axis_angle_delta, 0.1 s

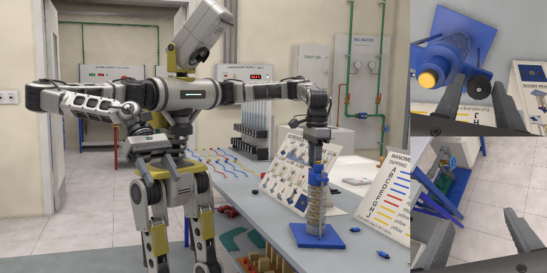R 454 -360 257, 72 1 -69, 1 -100 0, 65. L 512 190 233, 0 0 -100, -82 58 0, 37. Base. Camera 1182 -833 476, -76 63 -13, 64 77 1

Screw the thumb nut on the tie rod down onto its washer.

right position: 0.0 0.0 0.0
left position: 0.0 0.0 0.0; rotation: 0.02 -0.03 1.00 2.7
base: 0.0 0.0 0.0
